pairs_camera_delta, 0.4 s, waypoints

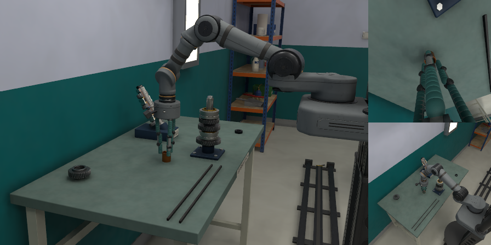R -69 111 1451, -2 97 25, 99 7 -16, 33. Base. Camera 516, 2 -97 -25

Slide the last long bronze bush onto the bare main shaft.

position x=+1 y=-11 z=-2 rotation rx=+0.1 ry=+0.0 rz=-0.1 grip=-10
